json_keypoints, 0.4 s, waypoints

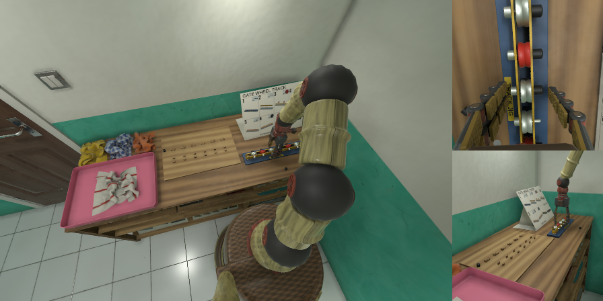R 503 -236 46, 0 -1 -100, 100 0 0, 68. Base. Camera 44 172 934, 50 -13 -85, -25 -97 0
{"arm": {"points": [503.8, -235.5, 166.4, 459.5, -236.2, 46.6, 547.0, -236.2, 46.2]}, "base": [0.0, 0.0, 0.000]}

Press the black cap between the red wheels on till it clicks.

{"arm": {"points": [503.9, -227.0, 166.8, 459.5, -227.4, 47.0, 547.0, -227.4, 46.6]}}
